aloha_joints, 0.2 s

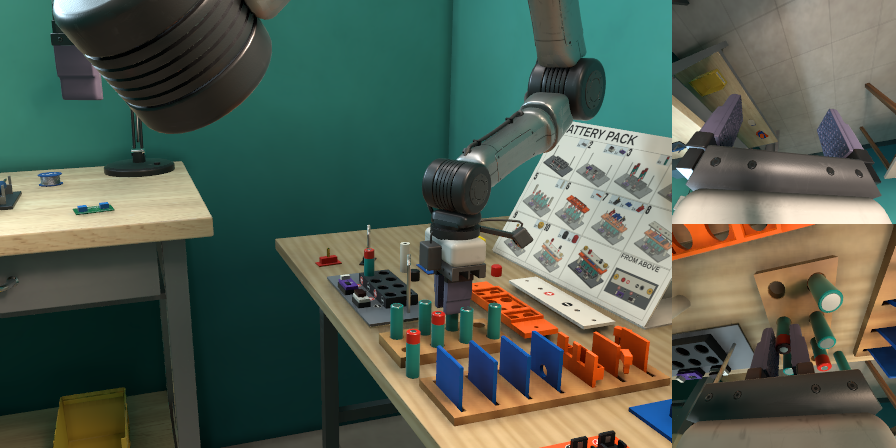R joints -18 27 -54 107 0 -75 28, 111 -122 59, 0 0 -100, -51 86 0, 17. L joints 38 35 -43 117 56 -115 57, 442 193 394, 0 0 -100, 0 100 0, 94. Torso joints 583. Base. Camera 56 836 439, 22 -94 -26, -97 -23 -1
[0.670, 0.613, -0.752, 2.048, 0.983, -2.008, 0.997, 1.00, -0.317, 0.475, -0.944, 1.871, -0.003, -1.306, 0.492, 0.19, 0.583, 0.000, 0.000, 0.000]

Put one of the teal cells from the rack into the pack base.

[0.670, 0.613, -0.752, 2.048, 0.983, -2.008, 0.997, 1.00, -0.328, 0.491, -0.939, 1.947, -0.001, -1.362, 0.492, 0.09, 0.583, 0.000, 0.000, 0.000]
